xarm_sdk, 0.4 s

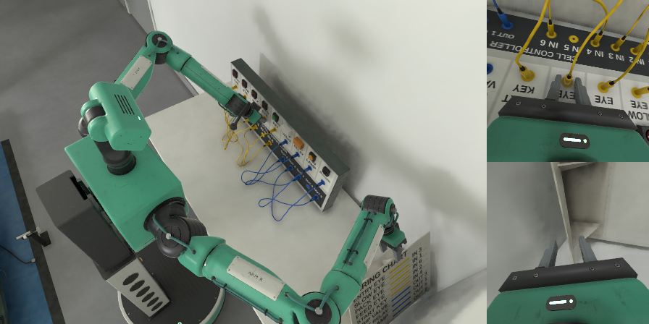R 571 -652 1094, 11 -51 -85, 11 86 -50, 44. L 702 103 994, 63 -8 -77, 13 99 0, 27. Base. Camera -26 -627 2127, 37 43 -82, 77 -64 0
right.set_servo_cartesian([570.6, -652.4, 1093.7, -149.6, 8.4, 177.8])
right.set_gripper_position(337)
left.set_servo_cartesian([701.8, 102.5, 994.2, -179.9, 39.6, 172.5])
left.set_gripper_position(206)
base.move(0.0, 0.0, 0.0)

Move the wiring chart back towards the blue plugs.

left.set_servo_cartesian([698.6, 103.6, 999.5, -179.9, 39.6, 172.5])
base.move(0.2, 0.0, 0.0)
